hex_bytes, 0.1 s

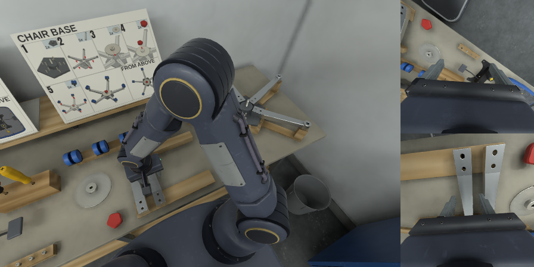R -184 651 256, -3 100 7, -90 0 -43, 54. L -492 424 -21, 0 100 0, -58 0 -81, 110. Base. Camera 1507, 0 82 57, 100 0 0

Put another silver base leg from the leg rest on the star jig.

8097F4853800800800828800800800800800800000800800800
